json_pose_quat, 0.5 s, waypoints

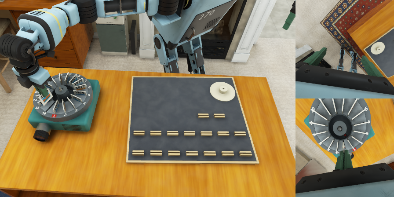R 106 -837 187, 0 0 -100, 86 50 0, 2. L 407 145 284, 0 0 -100, 0 -100 0, 110. Base. Camera 736 -804 818, -50 34 -80, 56 83 0
{"right": {"position": [0.106, -0.837, 0.187], "rotation": [0.000, 0.498, 0.867, 0.001], "gripper": 0.002}, "left": {"position": [0.407, 0.145, 0.284], "rotation": [0.001, 1.000, 0.001, 0.000], "gripper": 0.110}, "base": [0.000, 0.000, 0.000]}

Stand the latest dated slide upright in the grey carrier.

{"right": {"position": [0.104, -0.840, 0.161], "gripper": 0.000}, "left": {"rotation": [0.000, 1.000, 0.001, 0.000]}}
